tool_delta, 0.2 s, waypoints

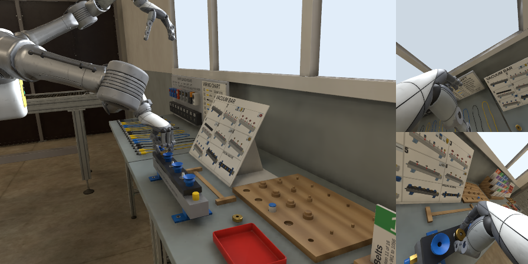R -138 320 1019, 0 100 0, 87 0 -49, 15, tips 15 29 134, 17 73 136, 7 46 80, -11 43 71. L -159 -91 1338, 0 100 0, -84 0 -54, 104, tips 9 10 133, 25 -112 135, 6 -113 135, -11 -113 131. Camera 415, -1 24 97, 100 5 0

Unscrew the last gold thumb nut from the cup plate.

R500500500500500500496t501503500i500497500m500500500r500501499 L500500500
